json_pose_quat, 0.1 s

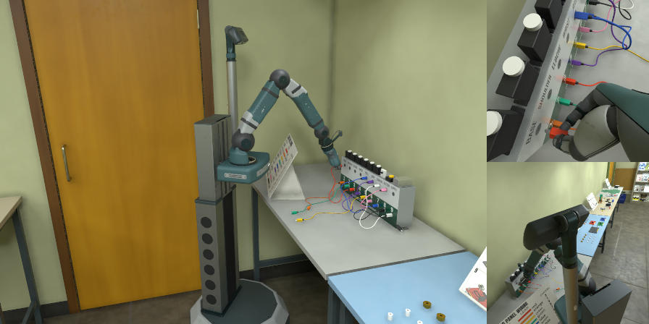R 477 336 153, 13 77 -63, 36 -63 -69, 1, tips 16 36 123, 16 57 124, 7 45 62. Base. Camera 742 -1708 812, -36 89 -30, 93 36 -3
{"arm": {"position": [0.477, 0.336, 0.153], "rotation": [0.409, -0.892, -0.140, -0.137], "gripper": 0.001, "thumb": [0.016, 0.036, 0.123], "index": [0.016, 0.057, 0.124], "middle": [0.007, 0.045, 0.062]}, "base": [0.000, 0.000, 0.000]}

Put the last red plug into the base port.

{"arm": {"position": [0.480, 0.338, 0.156], "rotation": [0.412, -0.889, -0.136, -0.143], "gripper": 0.000, "thumb": [0.017, 0.050, 0.118], "index": [0.019, 0.043, 0.118], "middle": [0.006, 0.045, 0.062]}}
